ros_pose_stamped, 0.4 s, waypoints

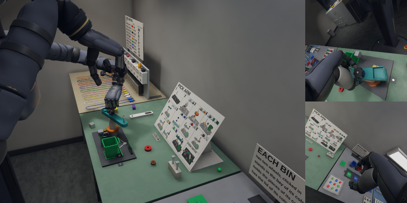R 420 -300 557, 0 0 -100, 98 19 0, 23, tips 14 21 124, 15 74 125, 6 43 74, -10 40 66, -21 39 59. L 416 224 166, 1 -1 -100, 51 86 -1, 14, tips 17 -27 124, 15 -68 125, 7 -45 62, -10 -43 56, -22 -42 51. Base. Camera 426 -872 788, 17 87 -47, 98 -18 1
right_pose: {position: {x: 0.4200, y: -0.3001, z: 0.5570}, orientation: {x: -0.635, y: -0.772, z: -0.001, w: 0.000}}
right_gripper: {position: 0.0228}
right_thumb: {thumb_x: 0.0145, thumb_y: 0.0207, thumb_z: 0.1241}
right_index: {index_x: 0.0148, index_y: 0.0736, index_z: 0.1251}
right_middle: {middle_x: 0.0064, middle_y: 0.0433, middle_z: 0.0740}
right_ring: {ring_x: -0.0098, ring_y: 0.0399, ring_z: 0.0657}
right_little: {little_x: -0.0211, little_y: 0.0387, little_z: 0.0593}
left_pose: {position: {x: 0.4158, y: 0.2244, z: 0.1663}, orientation: {x: 0.264, y: 0.964, z: -0.005, w: 0.005}}
left_gripper: {position: 0.0142}
left_thumb: {thumb_x: 0.0165, thumb_y: -0.0274, thumb_z: 0.1243}
left_index: {index_x: 0.0146, index_y: -0.0681, index_z: 0.1249}
left_middle: {middle_x: 0.0067, middle_y: -0.0452, middle_z: 0.0624}
left_ring: {ring_x: -0.0101, ring_y: -0.0429, ring_z: 0.0561}
left_little: {little_x: -0.0221, little_y: -0.0422, little_z: 0.0506}
base: {forward: 0.0000, left: 0.0000, turn_left: 0.000}

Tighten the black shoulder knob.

right_pose: {position: {x: 0.4206, y: -0.3004, z: 0.5563}, orientation: {x: -0.635, y: -0.772, z: -0.001, w: 0.001}}
right_gripper: {position: 0.0232}
right_thumb: {thumb_x: 0.0146, thumb_y: 0.0206, thumb_z: 0.1242}
right_index: {index_x: 0.0148, index_y: 0.0733, index_z: 0.1251}
right_middle: {middle_x: 0.0063, middle_y: 0.0437, middle_z: 0.0734}
right_ring: {ring_x: -0.0099, ring_y: 0.0409, ring_z: 0.0652}
right_little: {little_x: -0.0208, little_y: 0.0386, little_z: 0.0592}
left_pose: {position: {x: 0.4168, y: 0.2242, z: 0.1660}, orientation: {x: 0.269, y: 0.963, z: -0.003, w: 0.006}}
left_gripper: {position: 0.0238}
left_thumb: {thumb_x: 0.0153, thumb_y: -0.0186, thumb_z: 0.1233}
left_index: {index_x: 0.0147, index_y: -0.0771, index_z: 0.1250}
left_middle: {middle_x: 0.0067, middle_y: -0.0442, middle_z: 0.0645}
left_ring: {ring_x: -0.0101, ring_y: -0.0419, ring_z: 0.0571}
left_little: {little_x: -0.0216, little_y: -0.0418, little_z: 0.0509}
base: {forward: -0.0001, left: 0.0000, turn_left: 0.001}
